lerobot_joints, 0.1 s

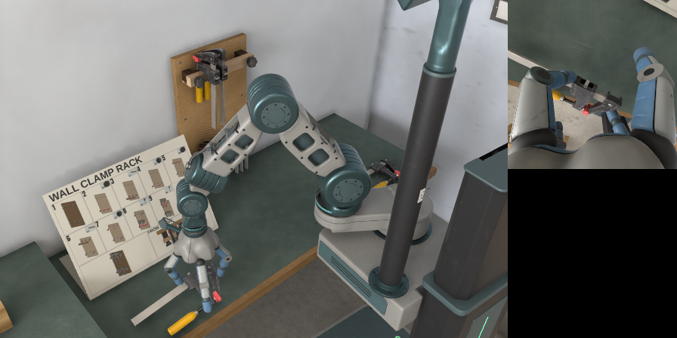R joints -60 -4 31 118 -1 31 174, 288 457 78, -1 0 -100, -33 -95 0, 83, tips 0 -50 157, 98 0 155, 0 52 157, -105 0 153. Torso joints 550. Base. Camera -533 855 1119, 65 -45 -61, -57 -82 0
{"j1.pos": -60.4, "j2.pos": -3.6, "j3.pos": 31.5, "j4.pos": 117.5, "j5.pos": -0.9, "j6.pos": 31.3, "j7.pos": 173.6, "grip.pos": 52, "thumb_x.pos": 0.0, "thumb_y.pos": -49.8, "thumb_z.pos": 157.0, "index_x.pos": 97.5, "index_y.pos": 0.0, "index_z.pos": 155.3, "middle_x.pos": 0.0, "middle_y.pos": 52.2, "middle_z.pos": 157.3, "ring_x.pos": -105.1, "ring_y.pos": 0.0, "ring_z.pos": 152.7, "t1.pos": 550.3, "forward.pos": 0.0, "left.pos": 0.0, "turn_left.pos": 0.0}

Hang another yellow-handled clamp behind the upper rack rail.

{"j1.pos": -59.9, "j2.pos": -3.6, "j3.pos": 29.7, "j4.pos": 117.3, "j5.pos": -1.0, "j6.pos": 33.4, "j7.pos": 172.1, "grip.pos": 43, "thumb_x.pos": 0.0, "thumb_y.pos": -26.5, "thumb_z.pos": 151.0, "index_x.pos": 97.6, "index_y.pos": 0.0, "index_z.pos": 155.2, "middle_x.pos": 0.0, "middle_y.pos": 15.4, "middle_z.pos": 146.2, "ring_x.pos": -105.0, "ring_y.pos": 0.0, "ring_z.pos": 152.7, "t1.pos": 550.4, "forward.pos": -0.1, "left.pos": 0.0, "turn_left.pos": 0.0}
